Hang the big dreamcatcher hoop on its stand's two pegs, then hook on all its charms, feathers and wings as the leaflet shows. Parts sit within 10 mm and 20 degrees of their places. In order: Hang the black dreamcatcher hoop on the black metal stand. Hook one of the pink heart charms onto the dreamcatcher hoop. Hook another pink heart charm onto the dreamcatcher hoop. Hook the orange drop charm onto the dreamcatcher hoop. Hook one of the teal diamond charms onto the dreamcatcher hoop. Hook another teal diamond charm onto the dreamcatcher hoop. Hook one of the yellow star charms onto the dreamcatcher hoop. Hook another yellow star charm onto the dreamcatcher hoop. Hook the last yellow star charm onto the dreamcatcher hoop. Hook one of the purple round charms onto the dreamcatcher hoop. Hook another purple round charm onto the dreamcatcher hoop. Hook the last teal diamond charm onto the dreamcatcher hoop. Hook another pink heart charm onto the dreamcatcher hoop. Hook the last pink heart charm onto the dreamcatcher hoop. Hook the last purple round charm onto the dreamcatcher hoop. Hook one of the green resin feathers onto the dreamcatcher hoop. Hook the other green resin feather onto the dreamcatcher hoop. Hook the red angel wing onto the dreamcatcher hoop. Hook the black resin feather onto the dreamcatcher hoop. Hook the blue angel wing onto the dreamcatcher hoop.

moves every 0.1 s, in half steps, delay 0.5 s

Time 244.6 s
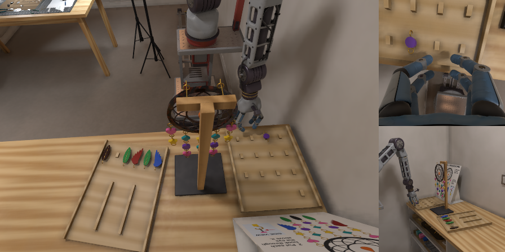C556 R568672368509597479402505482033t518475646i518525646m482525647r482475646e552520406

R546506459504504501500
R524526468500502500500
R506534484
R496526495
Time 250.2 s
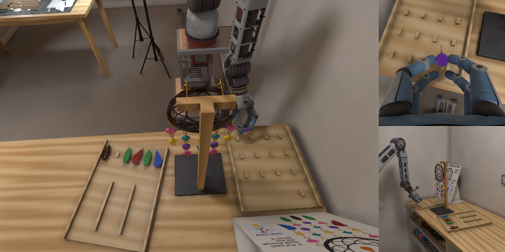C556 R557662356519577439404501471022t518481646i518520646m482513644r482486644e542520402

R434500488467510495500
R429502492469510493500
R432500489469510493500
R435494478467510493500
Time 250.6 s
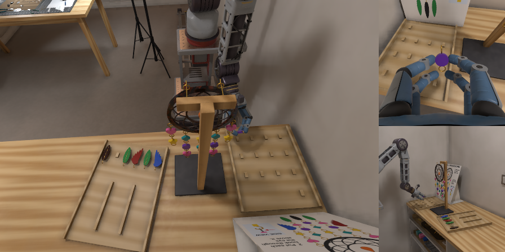C556 R547655347519559421403498475022t518481646i518520646m482513644r482486644e535524398

R444486467465510494500
R445482456465510494500
R445482448465508494500
R438486439469508495500
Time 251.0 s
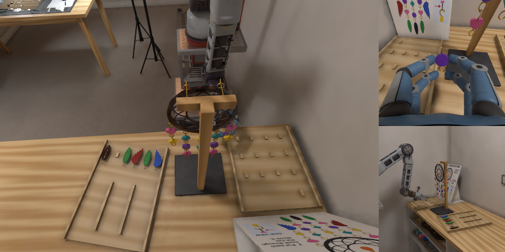C556 R533654345515539409402498483022t518481646i518520646m482513644r482486644e524536388

R438492439474508495500
R452494452482506497500
R470496469489504497500
R487496483494502500500
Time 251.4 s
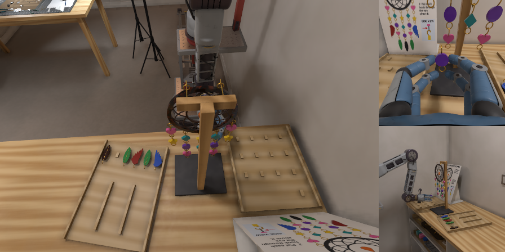C556 R521650336510515402401498490022t518481646i518520646m482513644r482486644e514547383

R495502491
hold
R502500499
hold
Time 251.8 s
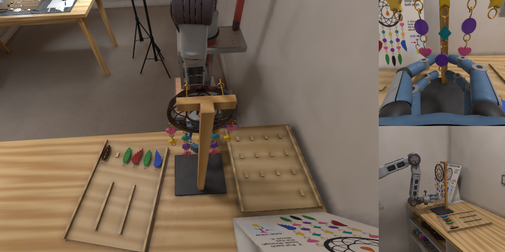C556 R511648326506501400400500494022t518481646i518520646m482513644r482486644e506553381

hold
R499500498
R499502496
R499502490
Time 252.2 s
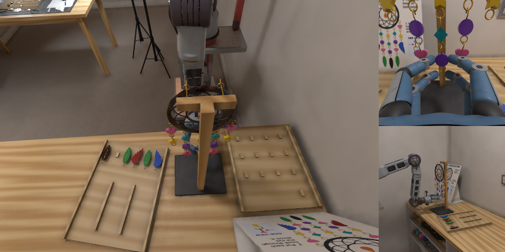C556 R510648325506500400400500494022t518481646i518520646m482513644r482486644e506554381

R500502487
R502500487
R501500489
R499500490
R499502490
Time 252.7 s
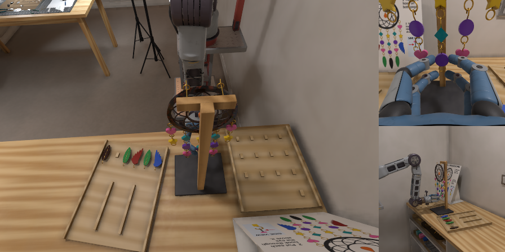C556 R510648324506500400400500494022t518481646i518520646m482513644r482486644e506554381

R501502489
R502502491
R501502496
hold
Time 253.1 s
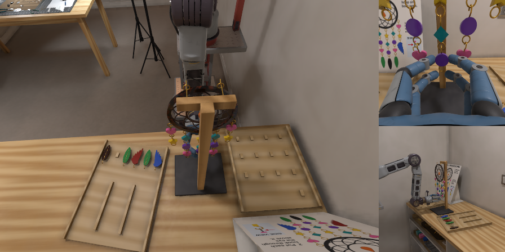C556 R511648321506500400400500494022t518481646i518520646m482513644r482486644e506554381

R500502500
R500504500
R501506502
R501506502
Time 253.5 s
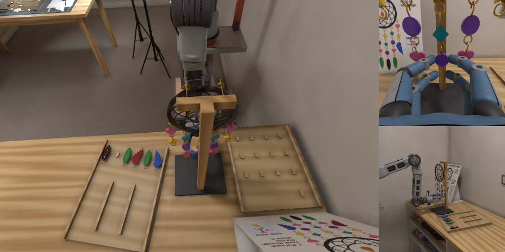C556 R511648319506500400400500494022t518481646i518520646m482513644r482486644e507554381

hold
hold
hold
hold
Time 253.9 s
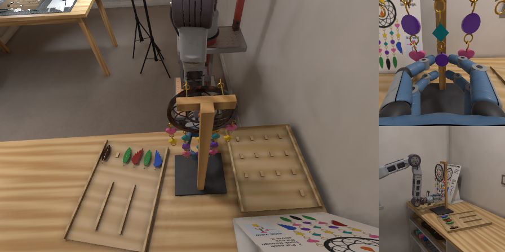C556 R511649319506500400400500494022t518481646i518520646m482513644r482486644e507555380

Rt500502500i500496499
Rt500501500i500498500
Rt500499500i500501500
Rm500501500r500499500
Ri500501500m500502500r500498500
Rt500499500i500501500
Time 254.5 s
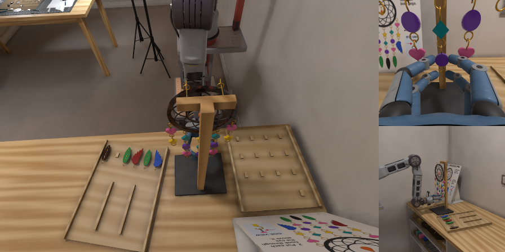C556 R511650320506500400400500494022t518481646i518520646m482513644r482486644e507555380

Rt500498500i500502500m500503500r500497500
hold
Rm500505501r500496501
Rt500499500m500506501r500495501
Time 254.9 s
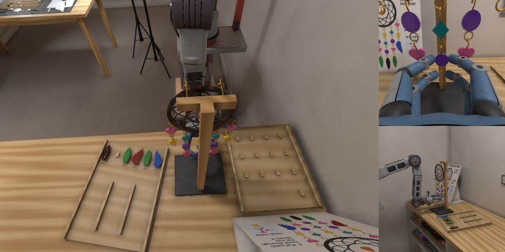C556 R511650320506500400400500494025t518480646i518521646m482514644r482485644e507555380

R501500502m500506502r500495502
R499500504t500499500
R500500508r500498501
R500500513
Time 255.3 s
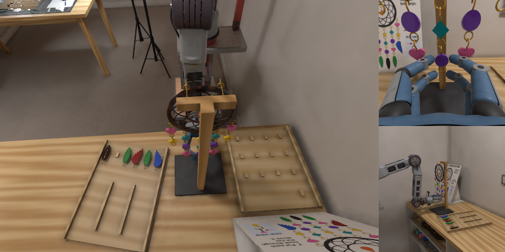C556 R511650320506500400400500494028t518478646i518523646m482516644r482482644e507555380

R501502516m500501500r500499500
R498502521
R497502526
R498500530
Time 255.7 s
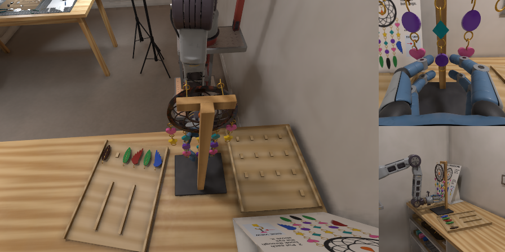C556 R511650320506500400400500494029t518477646i518523646m482522646r482478646e507555380

R498500530
R499500519
hold
R500500500
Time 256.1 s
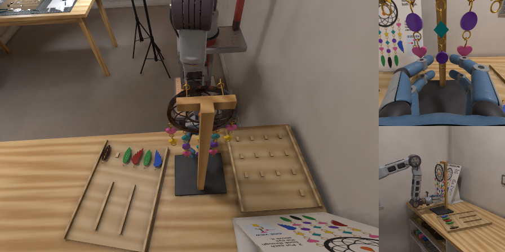C556 R511650324506500400400499494030t518477646i518523646m482523646r482477646e506556380

hold
hold
R494502502506500498500t500503500i500495499m500495499r500506499
R485502506512504497500t500500501i500499500m500499500r500501500
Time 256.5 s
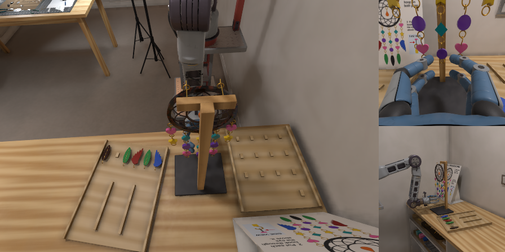C556 R510650329506500400400500494030t518477646i518523646m482523646r482477646e505556380

R476504511518506497500t500501500i500499500m500498500r500502500
R470508513524508497500t500504499i500495499m500495499r500505499
R462512511530510497500t500503500i500499501m500498501r500502501
R456512507533512499500t500503499i500497499m500496499r500504499
R451508498532514501500t500499501i500501501m500501501r500499501
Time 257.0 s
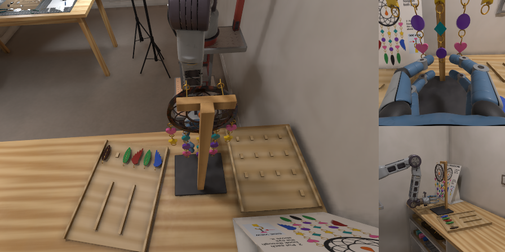C556 R509650329505503400400501495026t518479646i518521646m482521646r482479646e504554381

R450502492532516503500t500499500
R449498490532516501500
R450496494531516499500r500499500
R453500497530514497500
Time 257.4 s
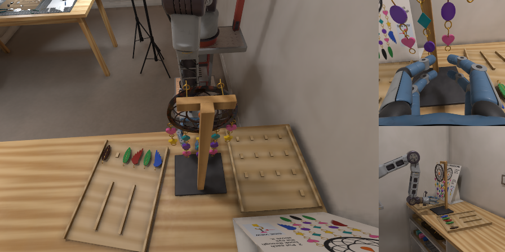C556 R501653332498523403400503503022t518481646i518519646m482519646r482482646e501545385

R457502502530514497500
R461510509532512495500
R470518517533510492500
R476526524533510492500
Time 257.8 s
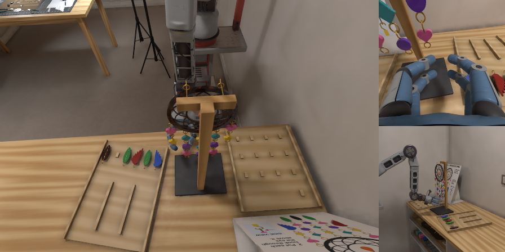C556 R490654330488543411401500514023t518480646i518519647m482519647r482481647e499533392

R481532527533508492500
R483536528533504492500
R483536526536502494500
R481532520536500494500
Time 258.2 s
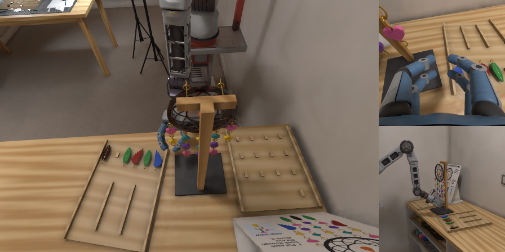C556 R482657332483562424402500522023t518480646i518520647m482519647r482481647e497525398

R477528513534500494500
R473522508534500494500
R475516506532498495500
R471510502532496495500
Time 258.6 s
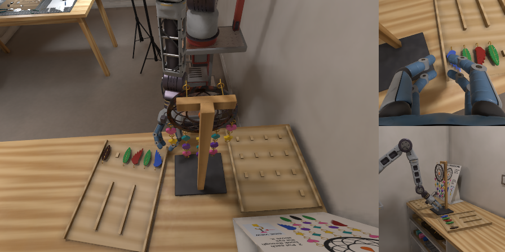C556 R479664339484579441403499526023t518480646i518520647m482519647r482481647e495523399

R469506501530496495500
R468498497529496493500
R467492495527494492500
R466486489527494492500
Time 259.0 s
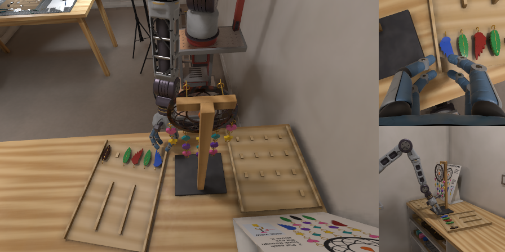C556 R474670341488591461403497525023t518480646i518520647m482519647r482481647e492524399

R464482486525494493500
R462478478523492493500
R460480470521492494500
R463500459513494496500
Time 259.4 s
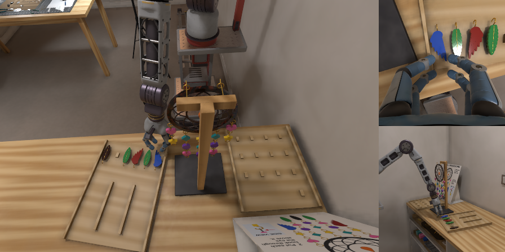C556 R467670341493598480402497521023t518480646i518520647m482519647r482481647e488527399

R468520455506498498500
R482534468
R495534483500500500500
R503522495
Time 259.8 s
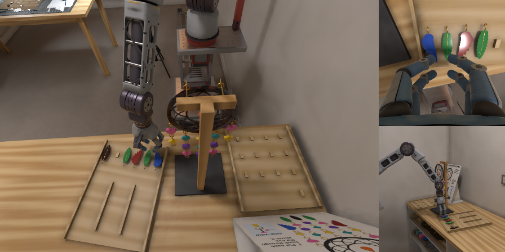C556 R460666338499600497401499515023t518480646i518520647m482519647r482481647e484532397

R502510499
hold
hold
R500502500
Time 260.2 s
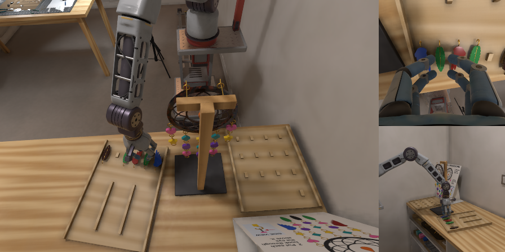C556 R456671331500600500401500514023t518480646i518520647m482519647r482481647e481541393

R502508499
R502514499
R502516499
R500518500
R502518499
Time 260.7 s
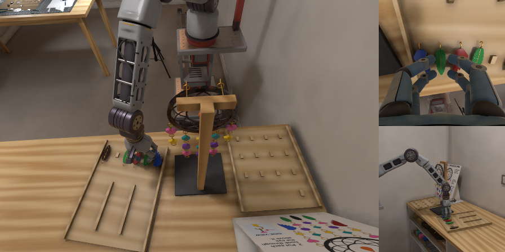C556 R456672331500600500401500514023t518480646i518520647m482519647r482481647e481542392

R502514499
R502508499
R500506500
hold
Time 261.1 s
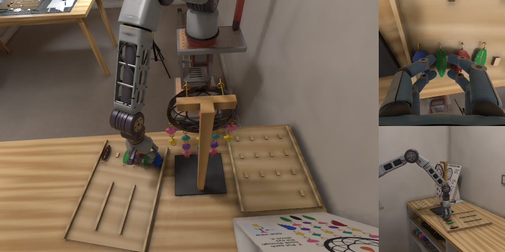C556 R456675331500600500401500514023t518480646i518520647m482519647r482481647e481544391

hold
hold
R500504500
R500506500
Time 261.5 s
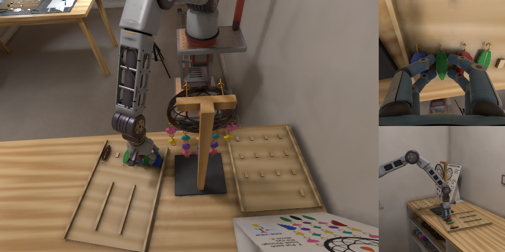C556 R456678331500600500401500514023t518480646i518520647m482519647r482481647e481546390

R500508500
R502506499
hold
hold
hold
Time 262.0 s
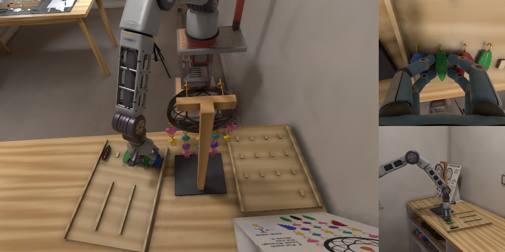C556 R456679331500600500401500514023t518480646i518520647m482519647r482481647e481546390

Rt500503500i500497500m500497500r500503500
Rt500501500i500497499m500497499r500502499
Rt500504499i500492498m500492498r500508498
Rt500499500i500499500m500499500r500501500
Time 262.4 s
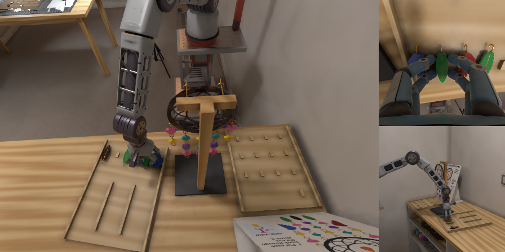C556 R456679331500600500401500514021t518481646i518519647m482518647r482482647e481547390

Rt500503499i500496499m500495499r500505499
Rt500506498i500493497m500492497r500508497
Ri500493497
Ri500493498
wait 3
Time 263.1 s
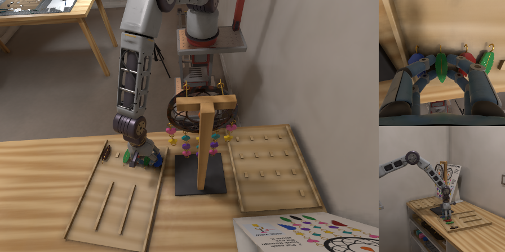C556 R456679331500600500401500514019t518482646i518517646m482517647r482482646e481547390

hold
R500498500
R500492500
R500482500
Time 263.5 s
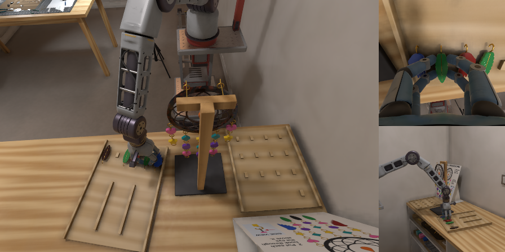C556 R456679331500600500401500514018t518483646i518517646m482516646r482483646e481547390

R502470501
R508456506496500501500
R515448510490502503500
R524466518483504505500
R533490521478506509500
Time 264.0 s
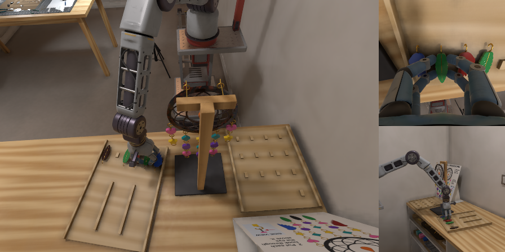C556 R457678331500600500401500514018t518483646i518517646m482516646r482483646e481546391

R538506524475508507500
R538508524475506507500
R537506525475506505500
R540502522475506506500
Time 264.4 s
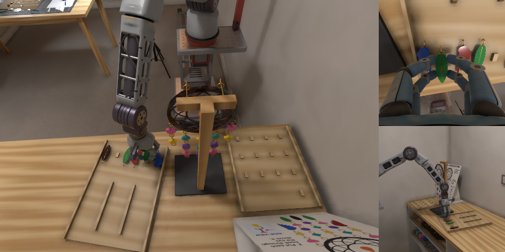C556 R459669333498600493401499515018t518483646i518517646m482516646r482483646e484535395

R535498521475506506500
R536494516473504506500
R536490514472502504500
R536484510470502505500
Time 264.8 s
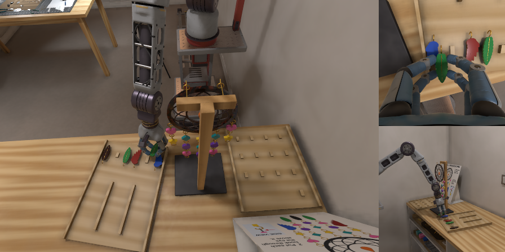C556 R467670337492597475402497520018t518483646i518517646m482516646r482483646e488528398

R533478505468502505500
R532474501468500505500
R527468492466498506500
R526464482466496506500
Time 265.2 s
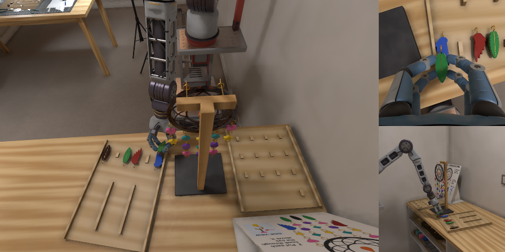C556 R474669340487590458403497524018t518483646i518517646m482516646r482483646e493524399

R529468477466494506500
R532478480466492506500
R538492489468490503500
R545502497470490503500
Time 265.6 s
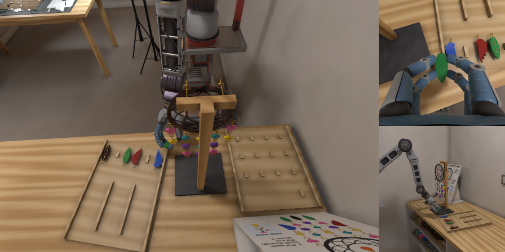C556 R481663340483577439403499525018t518483646i518517646m482516646r482483646e496523399

R551510504471488502500
R556512506473488502500
R556510504471488500500
R554504500469488501500
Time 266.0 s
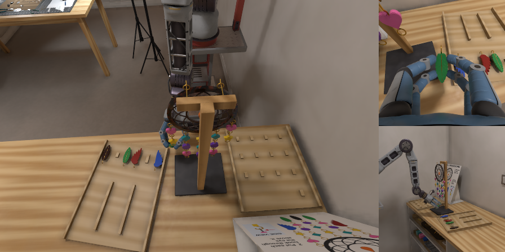C556 R487658335485560422402501520018t518483646i518517646m482516646r482483646e499526396

R547500496467488501500
R543496491466488504500
R543496489466488504500
R548498486466488504500
